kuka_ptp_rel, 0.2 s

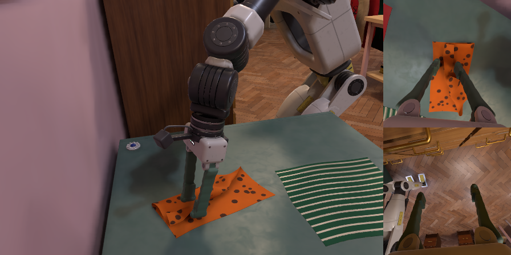R joints 21 127 -57 144 -20 -14 115, 181 -529 886, -2 0 -100, 0 -100 0, 124. L joints -32 128 -1 61 -16 34 -45, 594 781 907, 23 6 -97, 27 -96 0, 40. Torso joints 430. Camera 629 1288 1337, -8 -89 -45, -99 13 -8

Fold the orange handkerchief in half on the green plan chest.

L: PTP_REL {A1 -0.28, A2 -0.19, A3 -0.08, A4 -0.70, A5 0.23, A6 0.49, A7 -0.19}
L: GRIP(40.0)
